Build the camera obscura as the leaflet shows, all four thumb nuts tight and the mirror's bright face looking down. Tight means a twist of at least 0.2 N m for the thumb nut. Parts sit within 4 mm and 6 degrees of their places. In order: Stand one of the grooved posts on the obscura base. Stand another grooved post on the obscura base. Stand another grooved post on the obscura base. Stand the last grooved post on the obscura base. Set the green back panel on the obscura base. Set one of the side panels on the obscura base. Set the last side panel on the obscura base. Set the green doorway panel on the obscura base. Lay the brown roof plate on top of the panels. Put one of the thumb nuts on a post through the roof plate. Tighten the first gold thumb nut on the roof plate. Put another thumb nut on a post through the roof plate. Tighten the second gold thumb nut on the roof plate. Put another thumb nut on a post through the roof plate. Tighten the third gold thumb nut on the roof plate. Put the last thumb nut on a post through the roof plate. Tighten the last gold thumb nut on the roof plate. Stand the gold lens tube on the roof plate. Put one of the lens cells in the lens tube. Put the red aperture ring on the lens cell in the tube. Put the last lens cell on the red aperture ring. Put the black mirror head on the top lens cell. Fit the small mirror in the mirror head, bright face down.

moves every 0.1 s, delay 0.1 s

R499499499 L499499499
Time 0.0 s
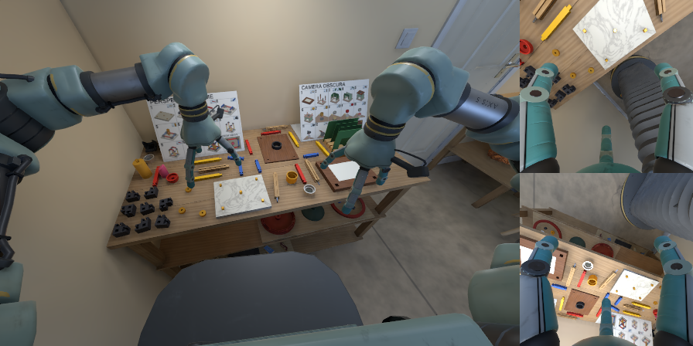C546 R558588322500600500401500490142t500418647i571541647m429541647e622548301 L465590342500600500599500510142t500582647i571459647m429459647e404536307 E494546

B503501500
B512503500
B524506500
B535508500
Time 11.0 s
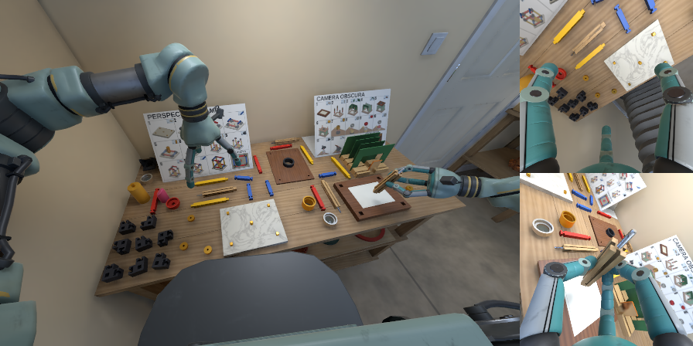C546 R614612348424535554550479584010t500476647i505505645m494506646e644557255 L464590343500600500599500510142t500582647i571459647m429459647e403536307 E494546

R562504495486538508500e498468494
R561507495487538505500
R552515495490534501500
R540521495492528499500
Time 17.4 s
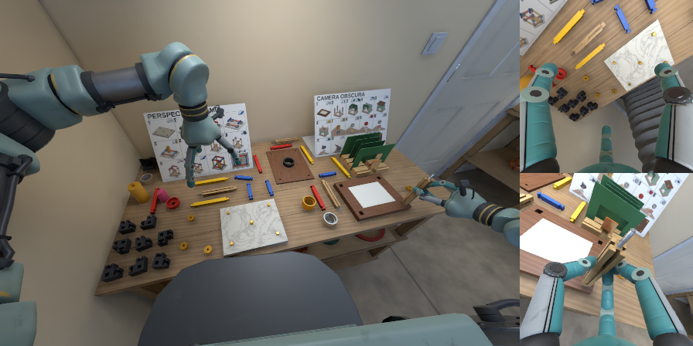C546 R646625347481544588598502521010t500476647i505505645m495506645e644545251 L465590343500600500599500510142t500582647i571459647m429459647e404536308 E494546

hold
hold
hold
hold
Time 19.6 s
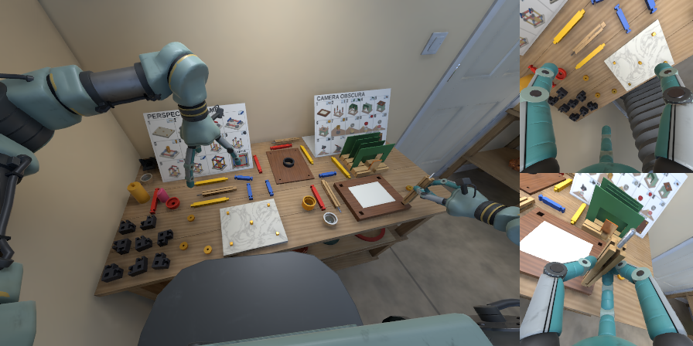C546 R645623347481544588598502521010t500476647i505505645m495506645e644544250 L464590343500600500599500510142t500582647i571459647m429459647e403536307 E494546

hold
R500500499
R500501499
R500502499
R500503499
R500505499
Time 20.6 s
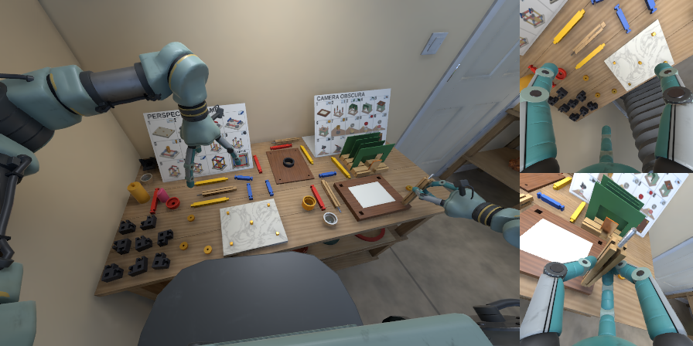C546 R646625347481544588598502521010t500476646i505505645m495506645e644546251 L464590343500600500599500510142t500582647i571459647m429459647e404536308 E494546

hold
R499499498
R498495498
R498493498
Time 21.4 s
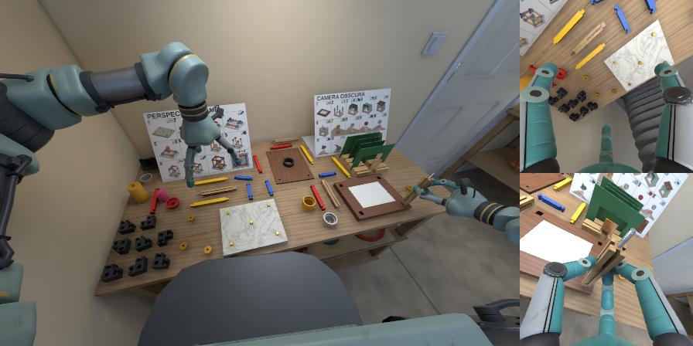C546 R645624347481544587598502521010t500476647i505505645m495506645e644544250 L464590343500600500599500510142t500582647i571459647m429459647e403536307 E494546

hold
hold
R499500499
R499501499
R499502499
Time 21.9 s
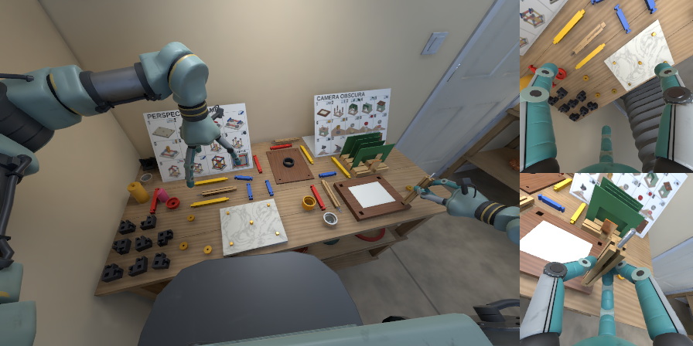C546 R645624347481544587598502521010t500476647i505505645m495506645e644544250 L464590343500600500599500510142t500582647i571459647m429459647e403536307 E494546

R499502499
R499505499
R498507498
R498506498
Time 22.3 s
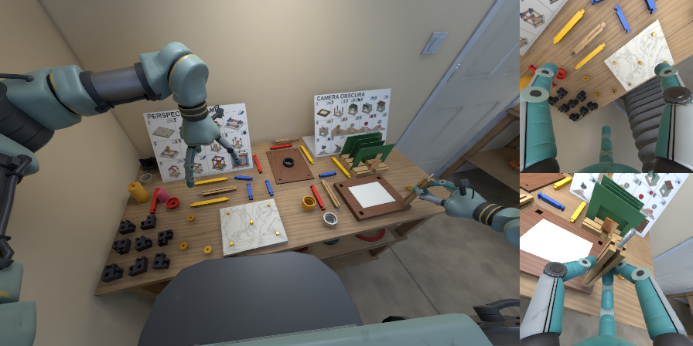C546 R646625347481544588598502521010t500476646i505505645m495506645e644545250 L464590343500600500599500510142t500582647i571459647m429459647e403536307 E494546

hold
hold
hold
R499500498
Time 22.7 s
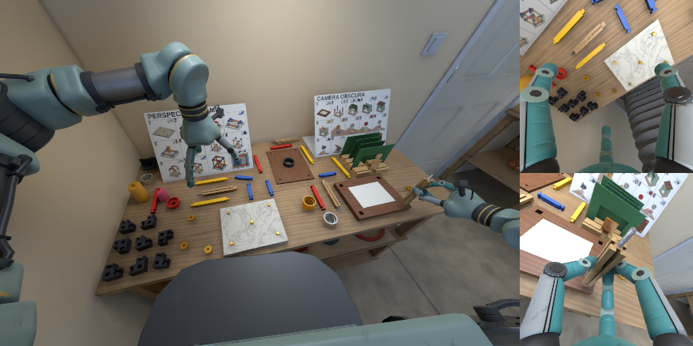C546 R646625347481544588598502521010t500476646i505505645m495506645e645546251 L465590343500600500599500510142t500582647i571459647m429459647e404536308 E494546

R499497498
R498494498
R498493498
hold
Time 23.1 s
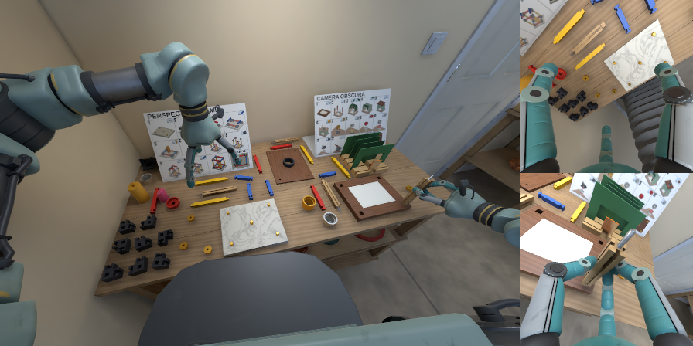C546 R645625347481544587598502521010t500476646i505505645m495506645e644545250 L464590343500600500599500510142t500582647i571459647m429459647e404536308 E494546

hold
hold
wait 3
R498499498
R498500498
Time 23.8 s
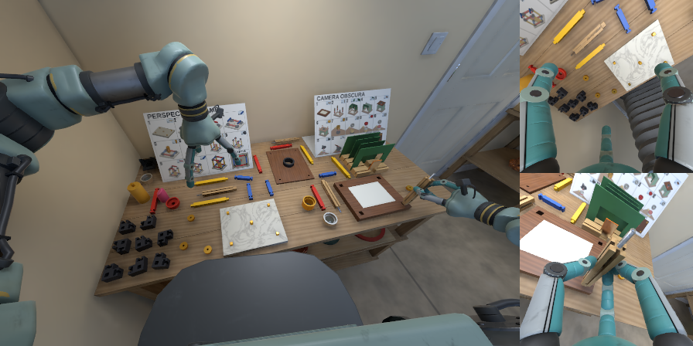C546 R645624347481544587598502521010t500476647i505505645m495506645e644544250 L464590343500600500599500510142t500582647i571459647m429459647e403536307 E494546

R499501498
R499504498
R499507498
hold
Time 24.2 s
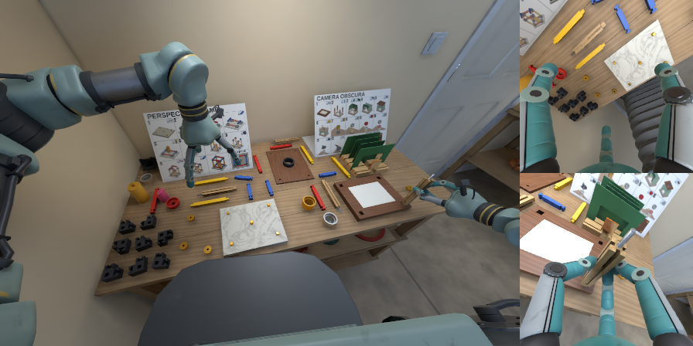C546 R645625346481544588598502521010t500476646i505505645m495506645e644545250 L464590343500600500599500510142t500582647i571459647m429459647e403536307 E494546

R499504498
hold
hold
R499499498
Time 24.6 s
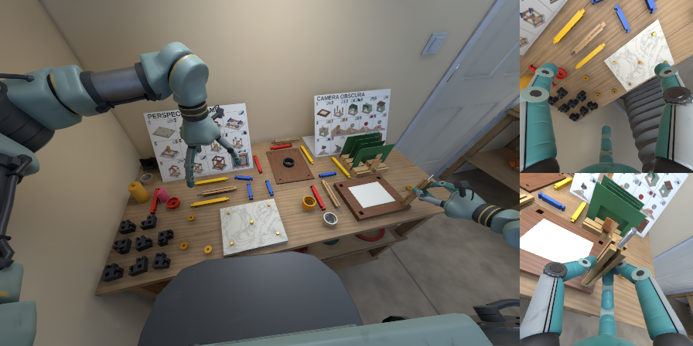C546 R646625347481544588598502521010t500476646i505505645m495506645e645546251 L465590343500600500599500510142t500582647i571459647m429459647e404536308 E494546

R499495498
R499493498
R499491499
hold
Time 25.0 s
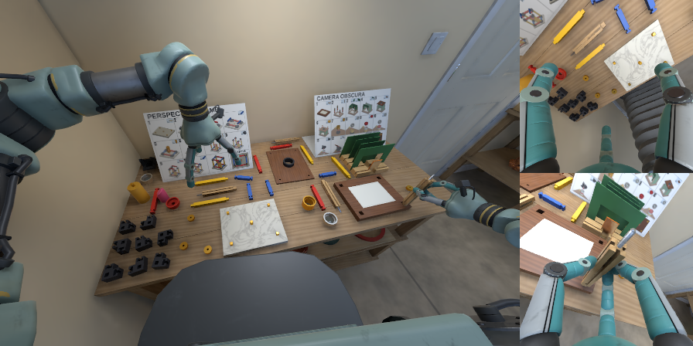C546 R645625346481544587598502521010t500476646i505505645m495506645e644545250 L464590343500600500599500510142t500582647i571459647m429459647e404536308 E494546

hold
hold
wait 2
R499499500
R500500500
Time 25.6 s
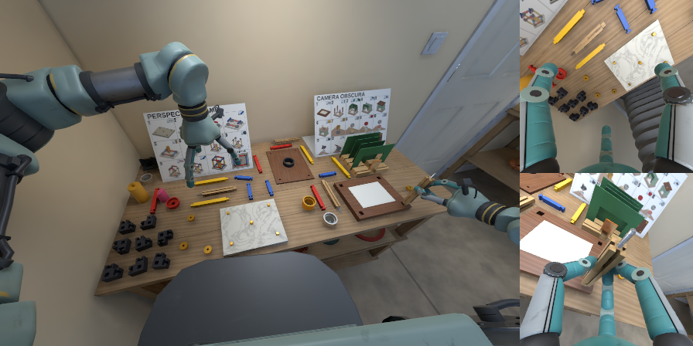C546 R645623346481544588598502521010t500476646i505505645m495506645e644543250 L464590343500600500599500510142t500582647i571459647m429459647e403536307 E494546

R500501500
R500503499
R499505499
R499507499
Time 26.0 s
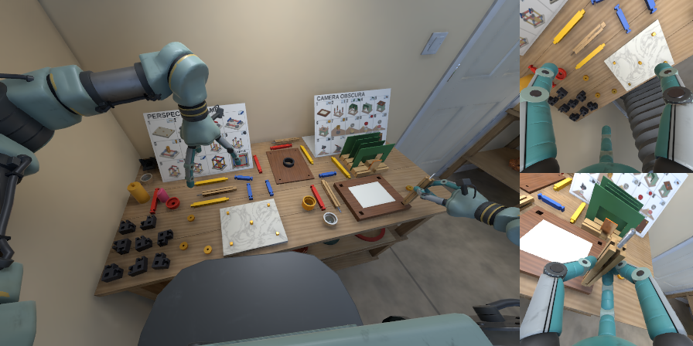C546 R646624347481544588598502521010t500476646i505505645m495506645e644544250 L464590343500600500599500510142t500582647i571459647m429459647e403536307 E494546

hold
hold
hold
R499503498
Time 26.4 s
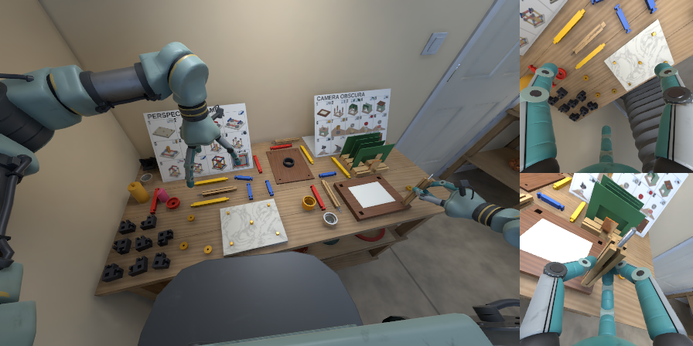C546 R646625347481544588598502521010t500476646i505505645m495506645e645546251 L464590343500600500599500510142t500582647i571459647m429459647e404536308 E494546

hold
hold
R499499498
R499495498
R499493498
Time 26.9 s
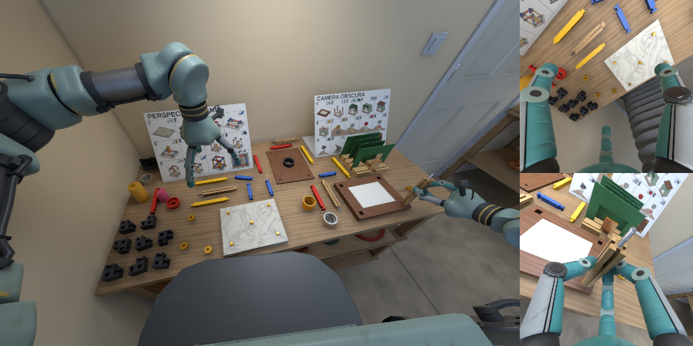C546 R646625347481544588598502521010t500476646i505505645m495506645e645546251 L465590343500600500599500510142t500582647i571459647m429459647e404536308 E494546

R499491499
R499492499
hold
hold
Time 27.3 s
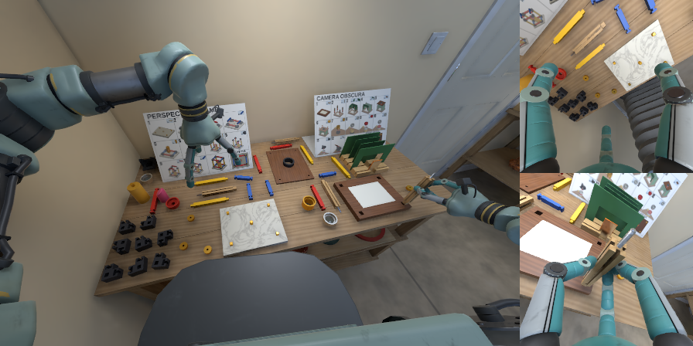C546 R646624347481544587598502521010t500476646i505505645m495506645e644544250 L464590343500600500599500510142t500582647i571459647m429459647e403536307 E494546

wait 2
R498500498
R497501498
R496502498
R497502498
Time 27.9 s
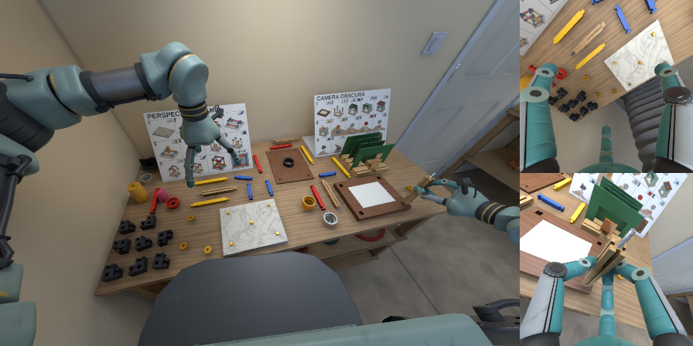C546 R646624347481544587598502521010t500476646i505505645m495506645e644544250 L464590343500600500599500510142t500582647i571459647m429459647e403536307 E494546

R498504498
R499506498
R500505498
R499504498
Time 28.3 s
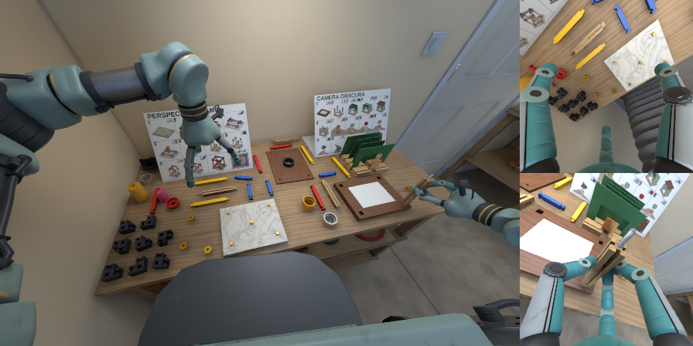C546 R645625347481544588598502521010t500476646i505505645m495506645e644545251 L464590343500600500599500510142t500582647i571459647m429459647e403536307 E494546

hold
hold
hold
R499499498
R498495498
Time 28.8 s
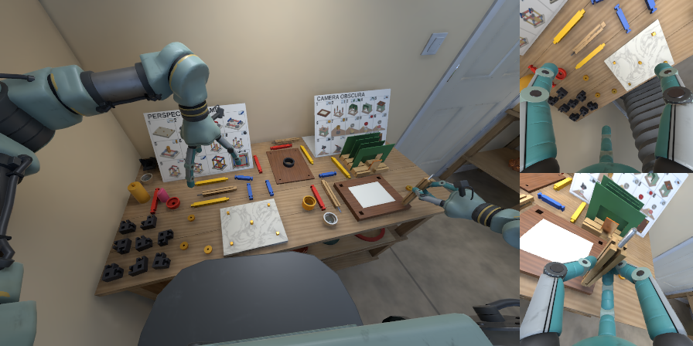C546 R646625347481544588598502521010t500476646i505505645m495506645e645546251 L465590343500600500599500510142t500582647i571459647m429459647e404536308 E494546

R498493498
R498492499
R499492499
hold
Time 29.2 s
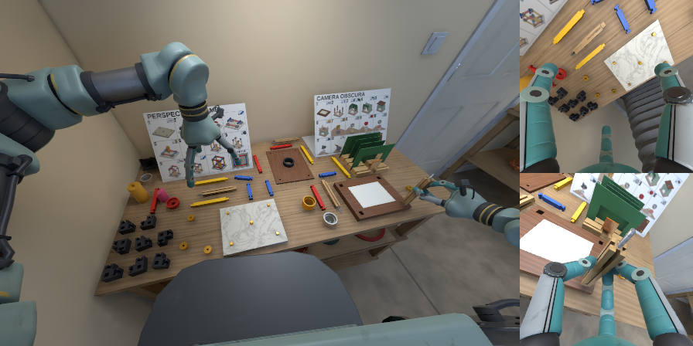C546 R645625347481544587598502521010t500476646i505505645m495506645e644544250 L464590343500600500599500510142t500582647i571459647m429459647e403536307 E494546

hold
hold
hold
R499500499
R500501498
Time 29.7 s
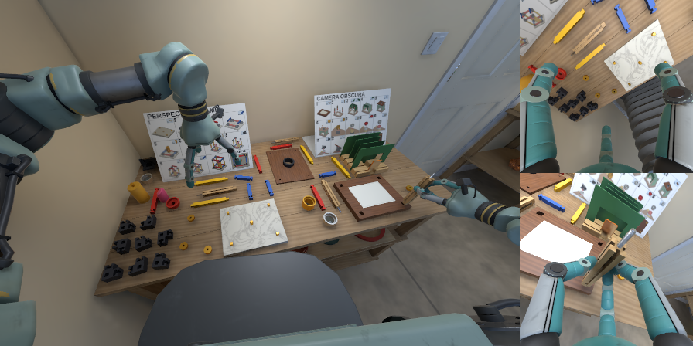C546 R645623347481544588598502521010t500476646i505505645m495506645e644544250 L464590343500600500599500510142t500582647i571459647m429459647e403536307 E494546

R500502498
R500503498
R499505499
R498507499
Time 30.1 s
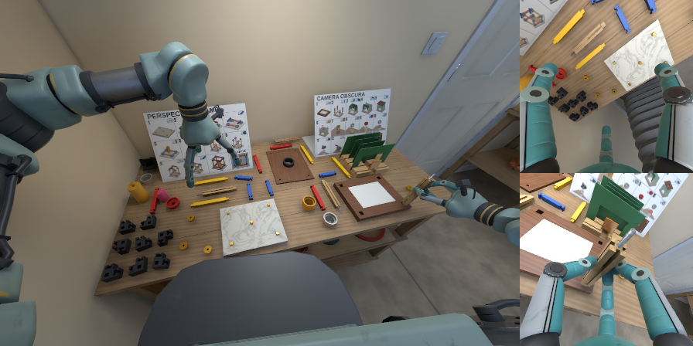C546 R646625346481544587598502521010t500476646i505505645m495506645e644544250 L464590343500600500599500510142t500582647i571459647m429459647e403536307 E494546

R498505499
hold
hold
hold
